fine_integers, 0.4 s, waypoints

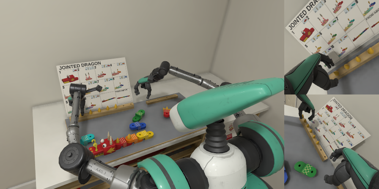R 701 -37 136, 0 2 -100, 87 50 1, 55, tips 15 12 124, 24 82 125, 6 82 126, -10 40 66, -22 39 59. L 759 309 78, -1 0 -100, -100 -1 1, 41, tips 15 -18 125, 24 -74 125, 6 -75 125, -10 -40 66, -21 -39 60. Base. Camera -130 419 726, 75 -41 -53, -45 -89 6
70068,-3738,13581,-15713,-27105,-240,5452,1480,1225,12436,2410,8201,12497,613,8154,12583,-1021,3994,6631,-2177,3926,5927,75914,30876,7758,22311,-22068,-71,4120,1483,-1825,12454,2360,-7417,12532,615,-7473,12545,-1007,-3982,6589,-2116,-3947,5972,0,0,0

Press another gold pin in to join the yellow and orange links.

70080,-3739,13559,-15712,-27103,-237,5431,1492,1160,12463,2412,8181,12496,616,8147,12587,-1030,4002,6625,-2158,3976,5886,75948,30844,5764,22310,-22070,-65,2720,1487,-2456,12453,2358,-6612,12530,613,-6667,12542,-1012,-3975,6575,-2174,-3959,5937,-3,-3,-2
